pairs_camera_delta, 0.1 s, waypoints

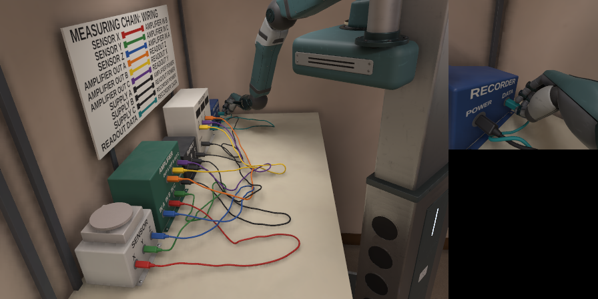R 6 -170 1518, -52 55 66, -3 -78 63, 1, tips 12 37 123, 23 55 124, 6 52 124. Base. Camera 567, -9 -89 -44

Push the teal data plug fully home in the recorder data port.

position x=-2 y=+2 z=+1 rotation rx=+0.0 ry=+0.2 rz=+0.2 grip=-1 thumb thumb_x=+4 thumb_y=+9 thumb_z=-3 index index_x=+0 index_y=-1 index_z=+0 middle middle_x=+0 middle_y=-2 middle_z=-1 | base forward=+0 left=+0 turn_left=+0.1
